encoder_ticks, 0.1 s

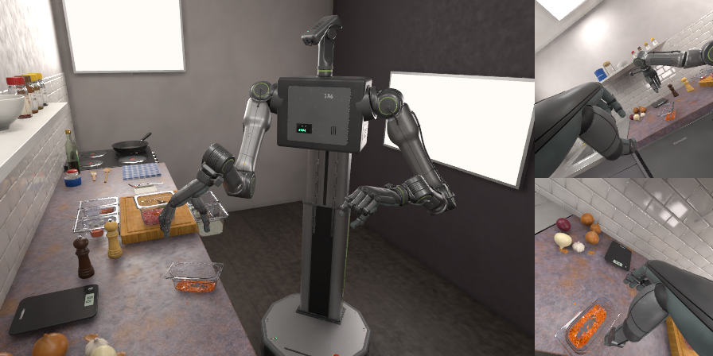R joints 41 0 90 -30 -109 52, 732 -239 207, 1 2 -100, 58 -82 -1, 106, tips 18 -4 148, 25 120 149, 5 120 149, -15 121 145, -32 116 126. L joints -3 32 126 78 -45 -34, 518 223 240, 45 -55 -71, -50 50 -71, 30, tips 18 -23 148, 18 -89 149, 8 -52 88, -12 -48 78, -25 -47 70. Torso joints 942. Camera 1582 399 722, -87 -37 -32, -39 92 0
2519,2049,3071,1706,806,2637,106,18,-4,148,25,120,149,5,120,149,-15,121,145,-32,116,126,2019,2410,3481,2941,1535,1662,30,18,-23,148,18,-89,149,8,-52,88,-12,-48,78,-25,-47,70,942

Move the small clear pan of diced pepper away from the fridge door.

2461,2088,3130,1805,837,2724,89,18,6,148,25,111,149,5,110,149,-15,111,145,-33,109,129,2019,2409,3482,2939,1534,1663,29,18,-22,148,18,-89,149,8,-52,88,-12,-48,78,-25,-46,70,942
